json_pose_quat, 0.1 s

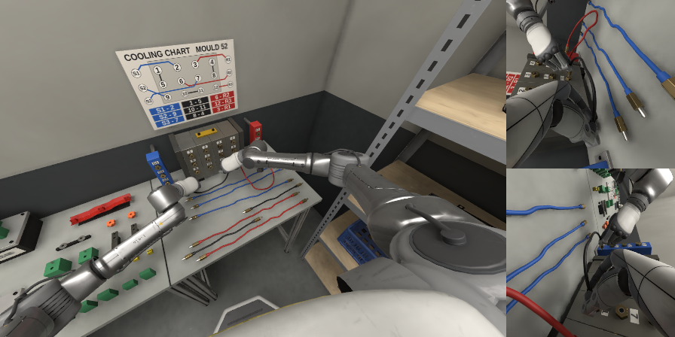R 742 -87 79, 65 12 -75, -21 98 -3, 0, tips 18 40 123, 19 62 124, 7 48 69, -11 46 61. L 688 110 57, 59 25 -76, -39 92 0, 0, tips 18 -40 123, 19 -62 124, 7 -49 69, -11 -46 61. Base. Camera 133 -26 712, 65 -22 -73, -32 -95 0
{"right": {"position": [0.742, -0.087, 0.079], "rotation": [0.354, -0.106, 0.929, 0.022], "gripper": 0.000, "thumb": [0.018, 0.040, 0.123], "index": [0.019, 0.062, 0.124], "middle": [0.007, 0.048, 0.069], "ring": [-0.011, 0.046, 0.061]}, "left": {"position": [0.688, 0.110, 0.057], "rotation": [0.336, -0.189, 0.920, 0.068], "gripper": 0.000, "thumb": [0.018, -0.040, 0.123], "index": [0.019, -0.062, 0.124], "middle": [0.007, -0.049, 0.069], "ring": [-0.011, -0.046, 0.061]}, "base": [0.000, 0.000, 0.000]}

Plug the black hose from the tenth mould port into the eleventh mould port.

{"right": {"position": [0.744, -0.087, 0.079], "thumb": [0.019, 0.046, 0.121], "index": [0.020, 0.056, 0.122]}, "left": {"thumb": [0.018, -0.046, 0.120], "index": [0.020, -0.055, 0.121]}}
